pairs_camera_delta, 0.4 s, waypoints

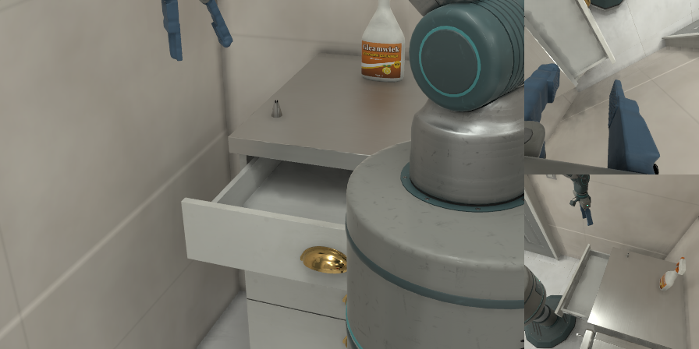R -144 -217 1371, 2 88 48, -93 19 -31, 75. Camera 1556, -5 -89 -46

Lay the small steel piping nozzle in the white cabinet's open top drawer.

position x=+53 y=-7 z=+111 rotation rx=+3.4 ry=-0.2 rz=+1.5 grip=-9
